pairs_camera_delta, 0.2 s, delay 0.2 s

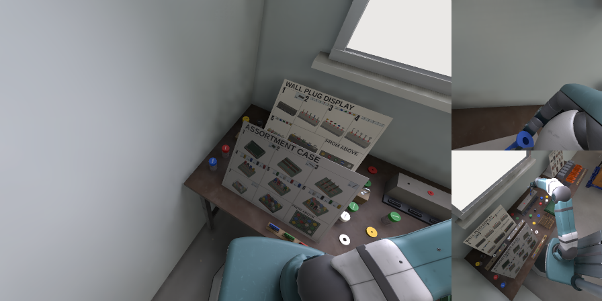R 880 177 640, 1 49 87, 99 -13 6, 2, tips 16 35 125, 16 58 126, 7 45 65. Base. Camera 789, 0 -58 -82

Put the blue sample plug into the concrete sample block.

position x=+0 y=+3 z=+3 rotation rx=+0.0 ry=+0.4 rz=-0.4 grip=-2 thumb thumb_x=+1 thumb_y=+5 thumb_z=-2 index index_x=+1 index_y=-7 index_z=-2 middle middle_x=+0 middle_y=+0 middle_z=+0 | base forward=+0 left=+0 turn_left=+0.0
